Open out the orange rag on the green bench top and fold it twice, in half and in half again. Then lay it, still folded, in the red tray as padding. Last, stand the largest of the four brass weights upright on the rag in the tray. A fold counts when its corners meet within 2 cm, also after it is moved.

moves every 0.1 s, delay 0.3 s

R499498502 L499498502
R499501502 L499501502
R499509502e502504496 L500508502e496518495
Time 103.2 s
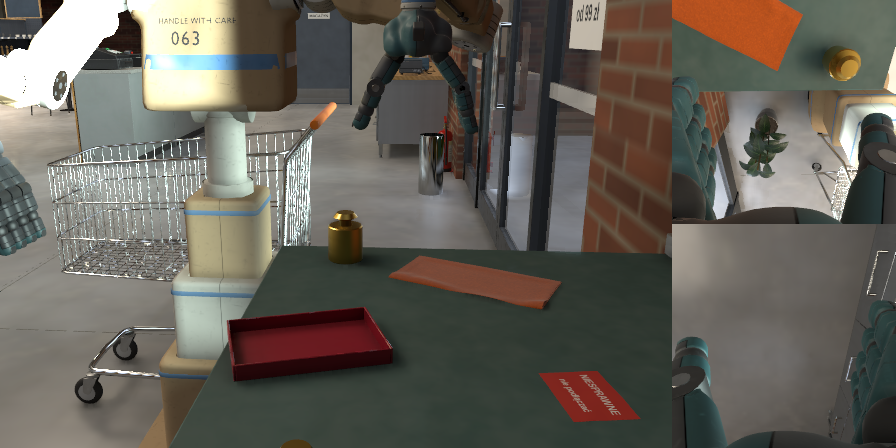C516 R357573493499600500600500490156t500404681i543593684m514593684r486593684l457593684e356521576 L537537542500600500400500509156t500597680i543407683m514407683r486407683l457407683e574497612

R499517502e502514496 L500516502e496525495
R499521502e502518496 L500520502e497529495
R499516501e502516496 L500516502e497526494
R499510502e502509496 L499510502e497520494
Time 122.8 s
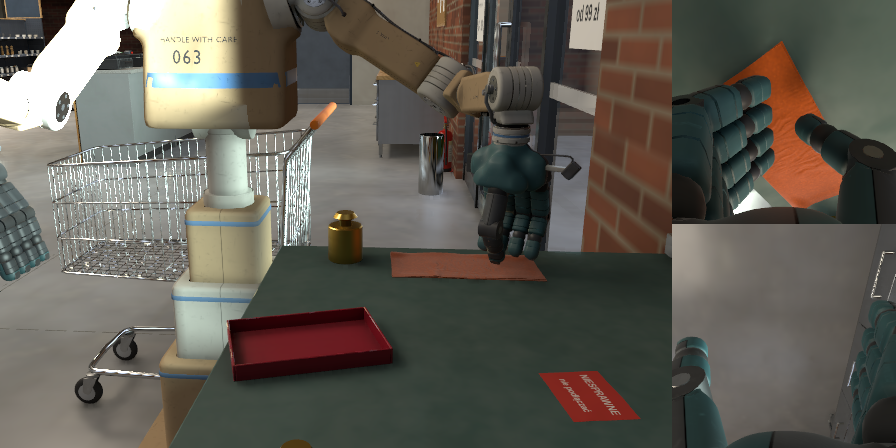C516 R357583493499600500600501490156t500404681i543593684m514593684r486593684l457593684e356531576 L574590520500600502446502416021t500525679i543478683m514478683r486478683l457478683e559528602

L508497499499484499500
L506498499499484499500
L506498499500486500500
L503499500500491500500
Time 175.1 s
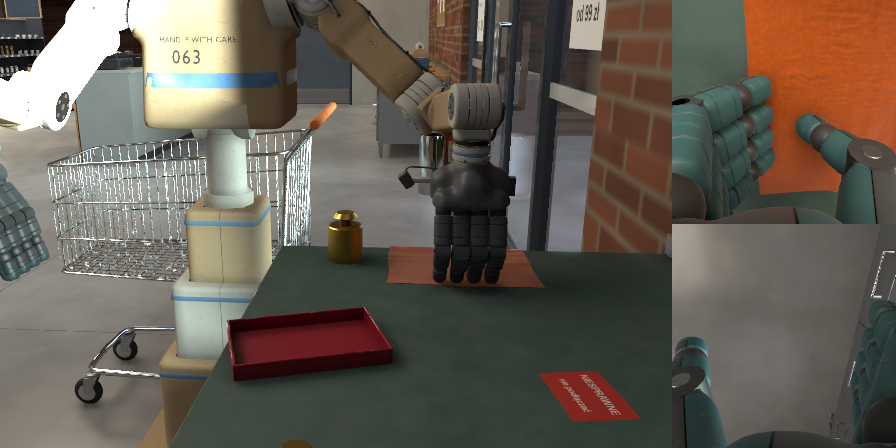C516 R357583493499600500600501490156t500404681i543593684m514593684r486593684l457593684e356531576 L556595511500600504508496600023t500526680i543478683m514478683r486478683l457478683e548536593

L498500496
hold
hold
hold
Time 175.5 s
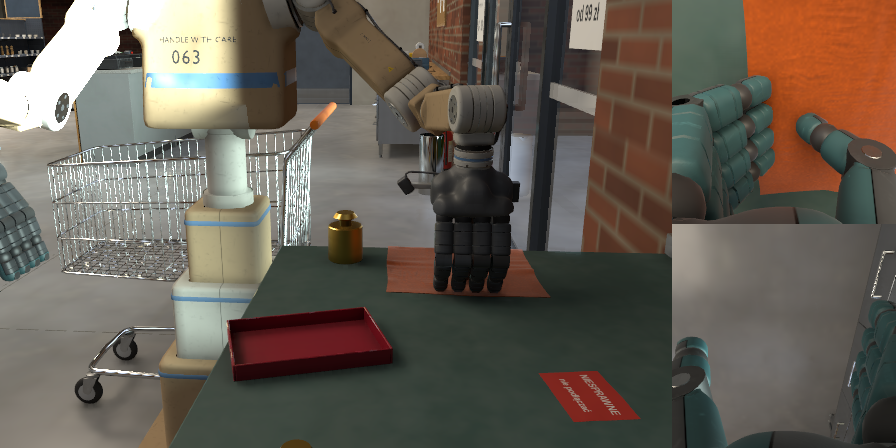C516 R357583493499600500600501490156t500404681i543593684m514593684r486593684l457593684e356531576 L555595503500600504509496600023t500526680i543478683m514478683r486478683l457478683e541533583

hold
L499500500
L499500499
L498500499
L498499501
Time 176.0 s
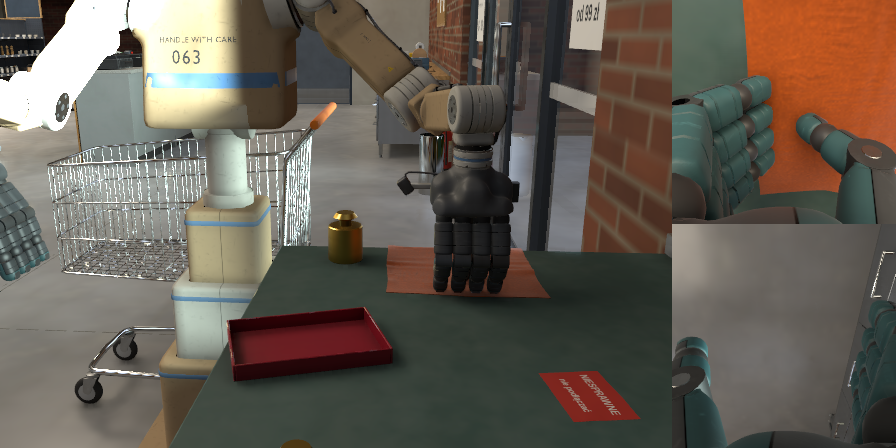C516 R357583493499600500600501490156t500404681i543593684m514593684r486593684l457593684e356531576 L555595502500600504509496600023t500526680i543478683m514478683r486478683l457478683e541532583

L498493502
L499487503
L499482502
L499482503
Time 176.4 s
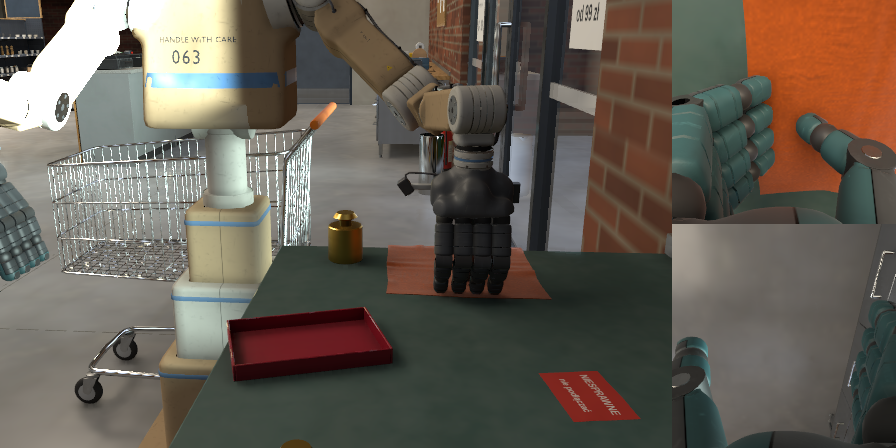C516 R357583493499600500600501490156t500404681i543593684m514593684r486593684l457593684e356531576 L555595501500600504509496600023t500526680i543478683m514478683r486478683l457478683e540532582

L499487502
hold
hold
hold
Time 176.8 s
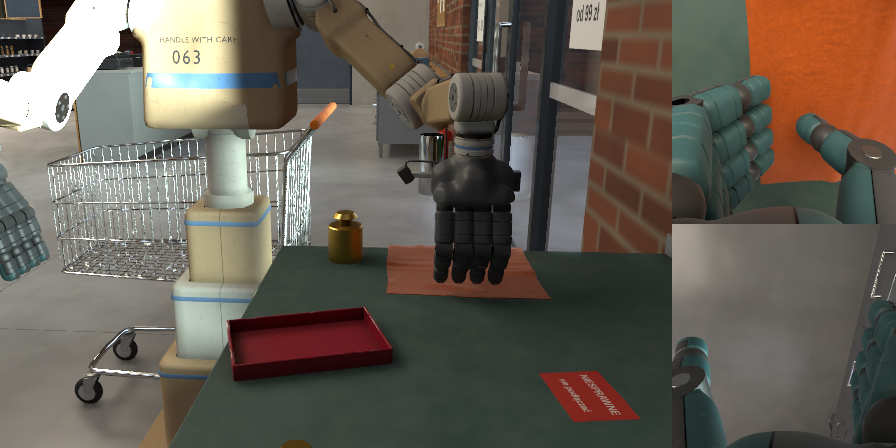C516 R357583493499600500600501490156t500404681i543593684m514593684r486593684l457593684e356532576 L555590502500600504509496600024t500526680i543477683m514477683r486477683l457477683e542531582

hold
hold
hold
L499498501
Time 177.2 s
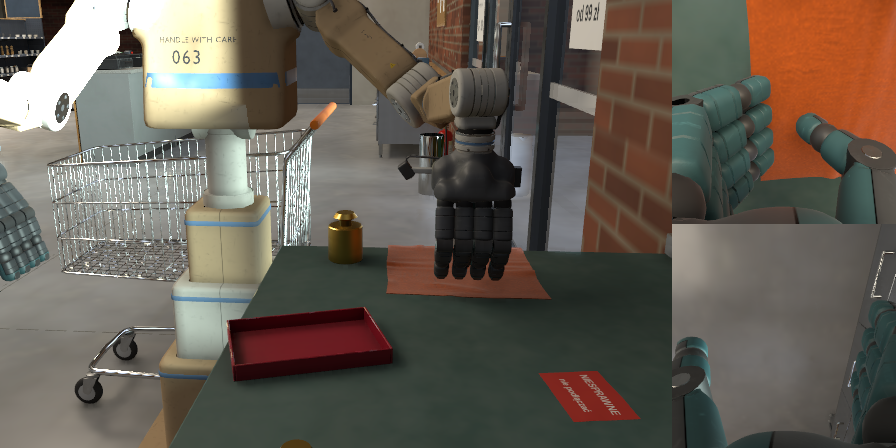C516 R357583493499600500600501490156t500404681i543593684m514593684r486593684l457593684e356531576 L555589502500600504509496600024t500526680i543477683m514477683r486477683l457477683e542530582

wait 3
Lt500488500i500489501m500489501r500489501l500489501
Li500483503m500483503r500483503l500483503
Li500483503m500483503r500483503l500483503
Li500483502m500483502r500483502l500483502
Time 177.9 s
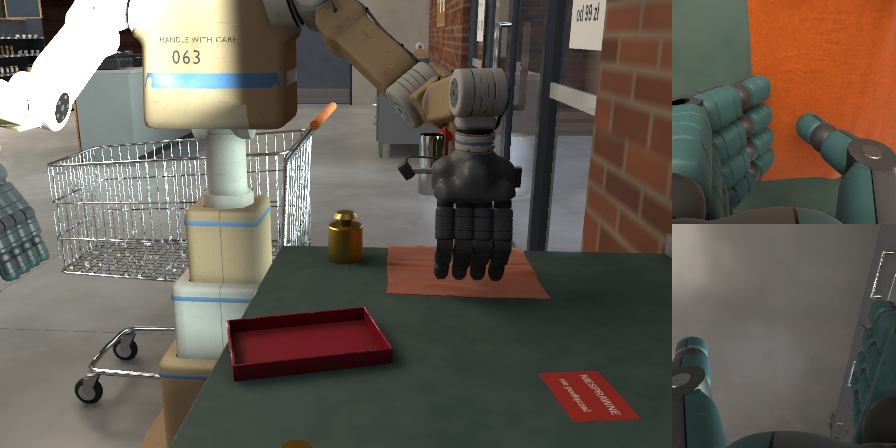C516 R357583493499600500600501490156t500404681i543593684m514593684r486593684l457593684e356531576 L555589501500600504509496600024t500526680i543477683m514477683r486477683l457477683e542530582

Li500483501m500483501r500483501l500483501
Li500483501m500483501r500483501l500483501
Li500483500m500483500r500483500l500483500
Li500482499m500482499r500482499l500482499
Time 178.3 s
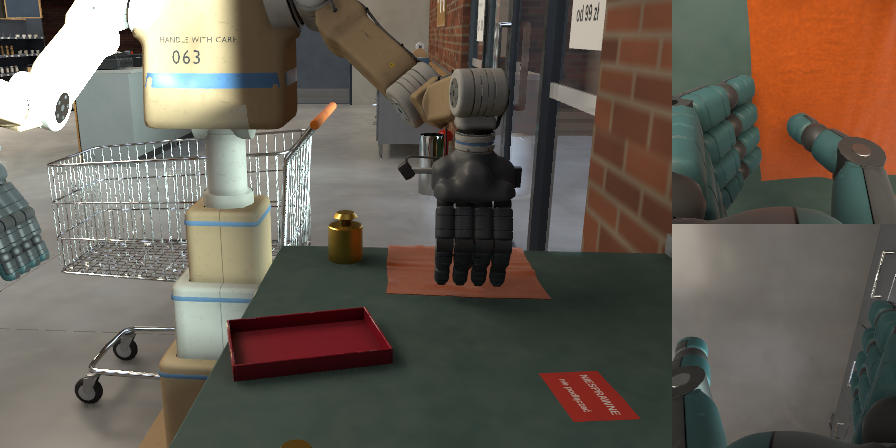C516 R357583493499600500600501490156t500404681i543593684m514593684r486593684l457593684e356531576 L555589501500600504509496600031t500516681i543459686m514459686r486459686l457459686e542530582

Li500482498m500482498r500482498l500482498
Li500482497m500482497r500482497l500482497
Li500483497m500483497r500483497l500483497
Li500485497m500485497r500485497l500485497
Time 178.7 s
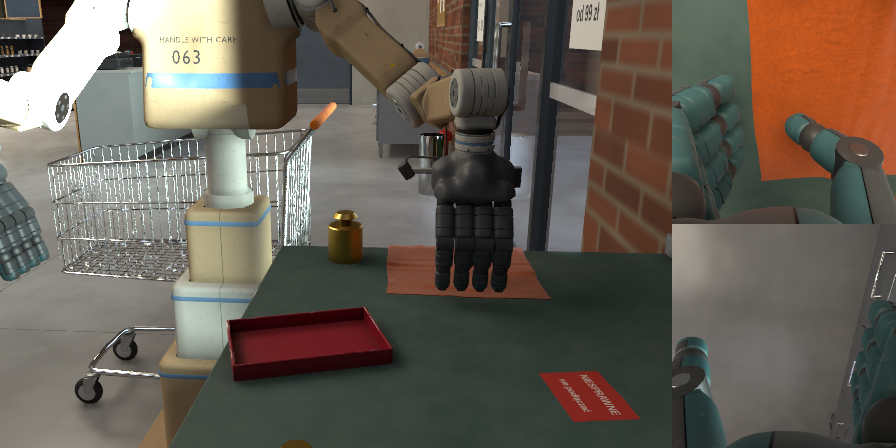C516 R357583493499600500600501490156t500404681i543593684m514593684r486593684l457593684e356531576 L555589501500600504509496600053t500515680i543436686m514436686r486436686l457436686e542530582

Li500488497m500488497r500488497l500488497
L499498507499500500500i500490498m500490498r500490498l500490498
L500498514498500500500i500492498m500492498r500492498l500492498
L501498523497500500500i500493499m500493499r500493499l500493499
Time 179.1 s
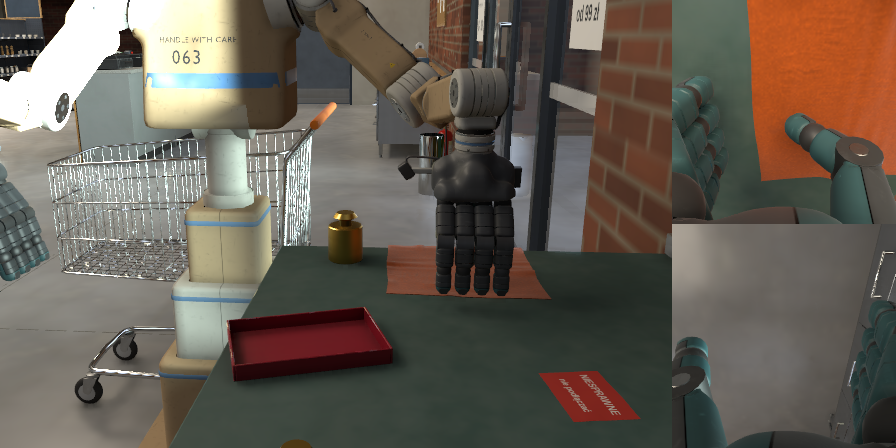C516 R357583493499600500600501490156t500404681i543593684m514593684r486593684l457593684e356531576 L555589501500600504509496600072t500515680i543417683m514417683r486417683l457417683e542530582

L502498531497500500500i500493498m500493498r500493498l500493498
L502498536496500500500i500494498m500494498r500494498l500494498
L502498538496499501500i500494498m500494498r500494498l500494498
L502499539496499501500i500495499m500495499r500495499l500495499
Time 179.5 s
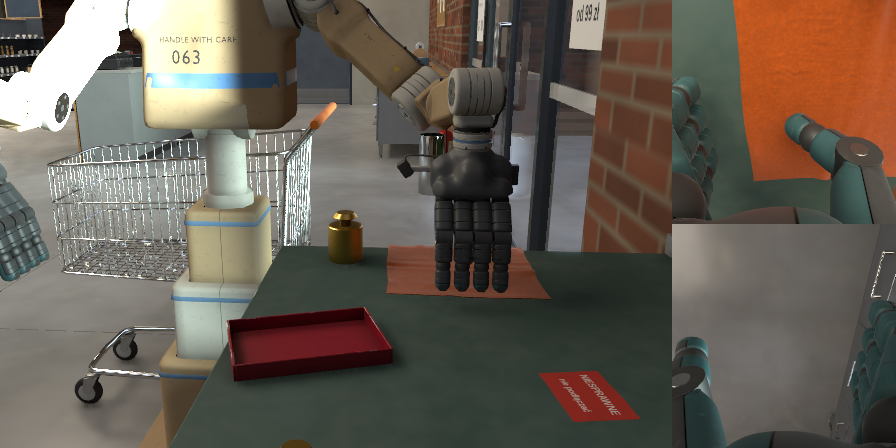C516 R357583493499600500600501490156t500404681i543593684m514593684r486593684l457593684e356532576 L555589506500600502509498600081t500515680i543408681m514408681r486408681l457408681e546533589

L503499538496500501500i500495499m500495499r500495499l500495499
L503499538496500501500i500495499m500495499r500495499l500495499
L503498539496500502500i500494498m500494498r500494498l500494498
L503498539497500502500i500494497m500494497r500494497l500494497
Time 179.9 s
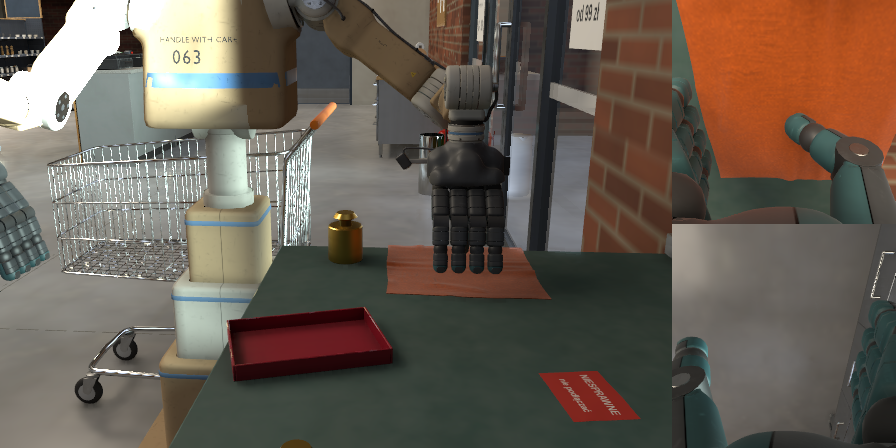C516 R357583493499600500600501490156t500404681i543593684m514593684r486593684l457593684e356531576 L556589524501600494509506599089t500515680i543400679m514400679r486400679l457400679e562533614

L503498539497500501500i500493497m500493497r500493497l500493497
L503499538496499501500i500494497m500494497r500494497l500494497
L502499538496499501500i500495498m500495498r500495498l500495498
L502498537496500501500
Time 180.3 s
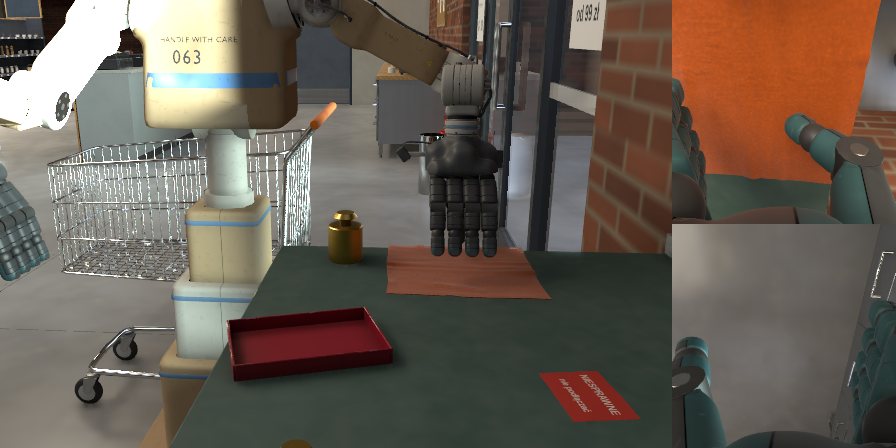C516 R357582493499600500600501490156t500404681i543593684m514593684r486593684l457593684e356531576 L558589540499599488509512599095t500515680i543394677m514394677r486394677l457394677e574520633

L503497534497500501500i500499499m500499499r500499499l500499499
L503497526498500501500
L501497517
L500497509499500500500
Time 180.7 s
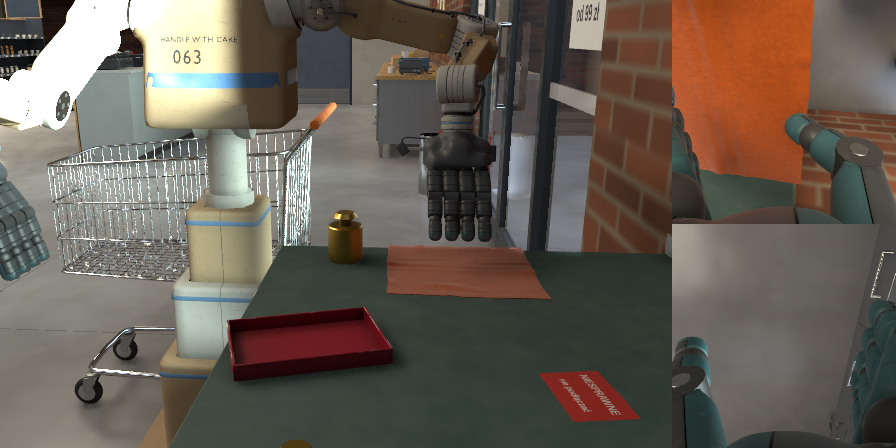C516 R357582493499600500600501490156t500404681i543593684m514593684r486593684l457593684e356531576 L559590553499598482509518598101t500515680i543388674m514388674r486388674l457388674e580501643

hold
hold
hold
L501504501
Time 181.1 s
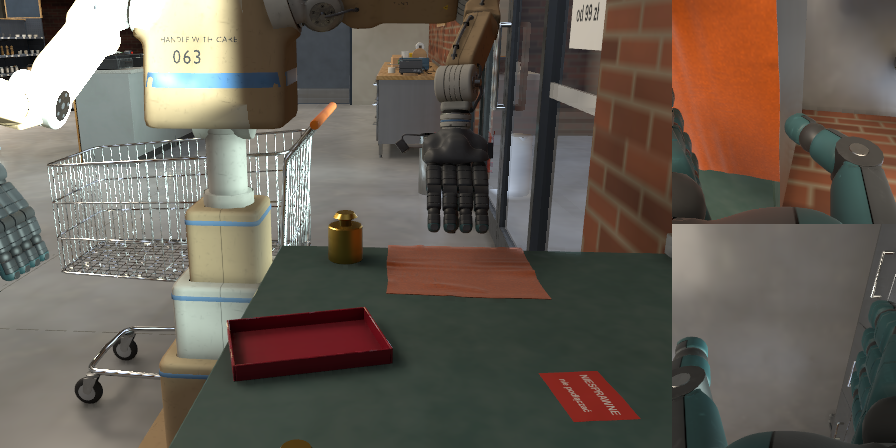C516 R357583493499600500600501490156t500404681i543593684m514593684r486593684l457593684e356531576 L560590560498598479509521597101t500515680i543388674m514388674r486388674l457388674e581482643

L502511500499500500500
L501518499
L500521498498500500500
L499520497
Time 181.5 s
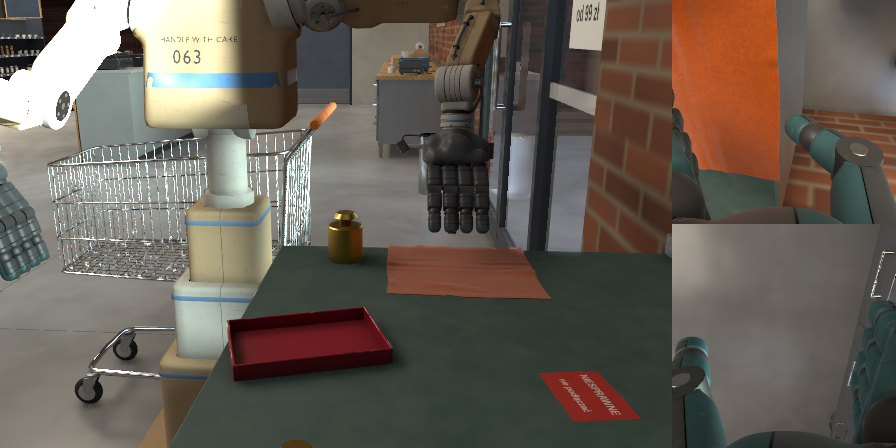C516 R357583493499600500600501490156t500404681i543593684m514593684r486593684l457593684e356531576 L560591560498598479509521597101t500515680i543388674m514388674r486388674l457388674e581485645

L499516496
L498509493
L498502490
L499495492
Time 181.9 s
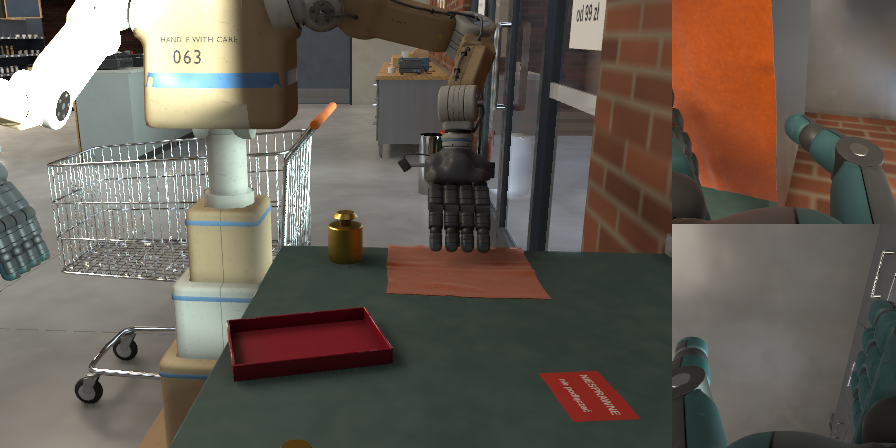C516 R357582493499600500600501490156t500404681i543593684m514593684r486593684l457593684e356531576 L560601559498597478508523597101t500515680i543388674m514388674r486388674l457388674e577510651

L499491497
L499487500
L500486501501500500500
L500485500502500500500
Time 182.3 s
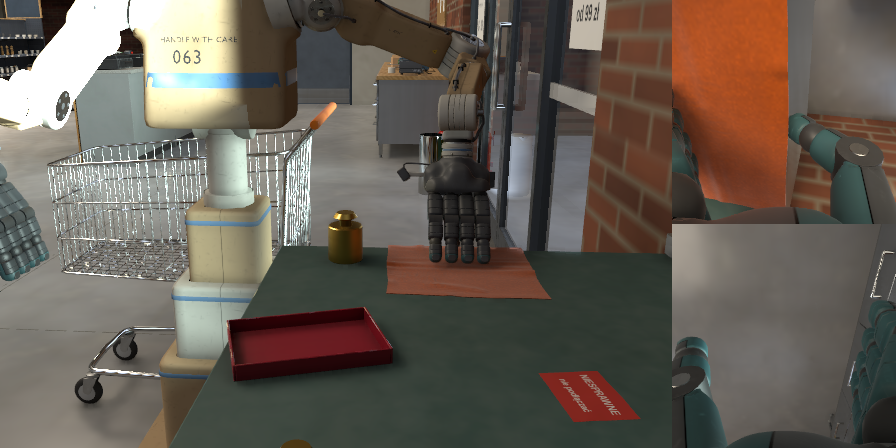C516 R357583493499600500600501490156t500404681i543593684m514593684r486593684l457593684e356531576 L560603555498597478508522597101t500515680i543388674m514388674r486388674l457388674e576515649

L499485498502500500500
L499487497503500499500
L499490496
L499492494502500500500
